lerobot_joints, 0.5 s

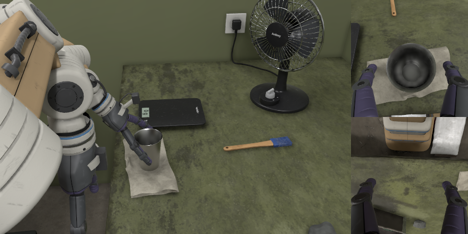R joints 128 -12 -87 92 -84 32 107, 283 21 235, 0 0 -100, 0 100 0, 126, tips 0 -74 146, 0 74 147. L joints 105 96 -121 136 -37 -35 -161, 372 420 77, 65 -3 -76, -4 -100 0, 126, tips 0 74 146, 0 -74 147. Torso joints 353. Camera 393 -383 678, 6 84 -54, 100 -7 -1
{"right_j1.pos": 127.7, "right_j2.pos": -12.1, "right_j3.pos": -86.8, "right_j4.pos": 92.2, "right_j5.pos": -83.9, "right_j6.pos": 32.2, "right_j7.pos": 107.1, "right_grip.pos": 100, "right_thumb_x.pos": 0.0, "right_thumb_y.pos": -74.4, "right_thumb_z.pos": 146.1, "right_index_x.pos": 0.0, "right_index_y.pos": 73.6, "right_index_z.pos": 146.7, "left_j1.pos": 105.3, "left_j2.pos": 96.0, "left_j3.pos": -121.3, "left_j4.pos": 136.3, "left_j5.pos": -36.8, "left_j6.pos": -35.2, "left_j7.pos": -161.0, "left_grip.pos": 100, "left_thumb_x.pos": 0.0, "left_thumb_y.pos": 74.2, "left_thumb_z.pos": 146.1, "left_index_x.pos": 0.0, "left_index_y.pos": -73.6, "left_index_z.pos": 147.0, "t1.pos": 353.4}

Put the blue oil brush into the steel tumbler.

{"right_j1.pos": 127.7, "right_j2.pos": -12.2, "right_j3.pos": -86.8, "right_j4.pos": 92.2, "right_j5.pos": -83.9, "right_j6.pos": 32.2, "right_j7.pos": 107.0, "right_grip.pos": 100, "right_thumb_x.pos": 0.0, "right_thumb_y.pos": -74.4, "right_thumb_z.pos": 146.1, "right_index_x.pos": 0.0, "right_index_y.pos": 73.6, "right_index_z.pos": 146.8, "left_j1.pos": 114.3, "left_j2.pos": 85.8, "left_j3.pos": -105.1, "left_j4.pos": 133.1, "left_j5.pos": -68.1, "left_j6.pos": -19.4, "left_j7.pos": -137.8, "left_grip.pos": 77, "left_thumb_x.pos": 0.0, "left_thumb_y.pos": 57.0, "left_thumb_z.pos": 146.1, "left_index_x.pos": 0.0, "left_index_y.pos": -54.1, "left_index_z.pos": 146.9, "t1.pos": 353.4}
